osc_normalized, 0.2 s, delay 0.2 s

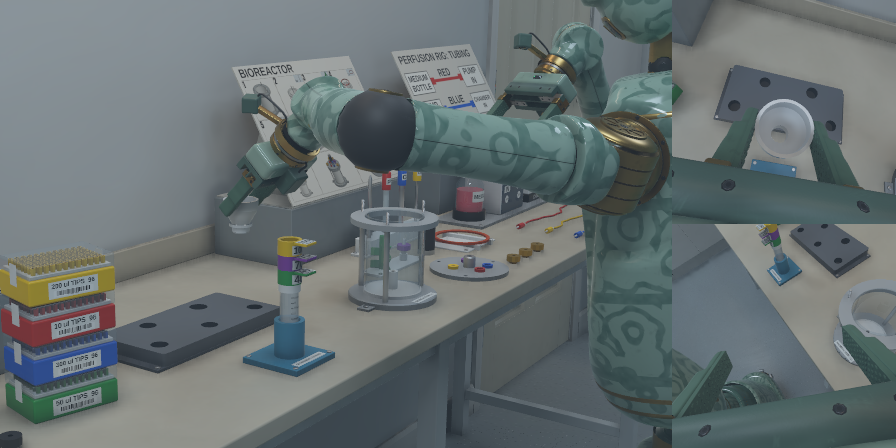R 377 -125 316, 27 71 -65, 92 -40 -5, 110. L 616 286 236, 69 -2 -72, -2 -100 0, 51. Base. Camera -327 1519 566, 52 -82 -23, -84 -54 2

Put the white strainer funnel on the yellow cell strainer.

[0.000, 0.000, 0.000, 0.000, 0.000, 0.000, -1.00, -0.151, -0.032, 0.006, 0.000, 0.000, 0.000, 0.25, 0.000, 0.000, 0.000]
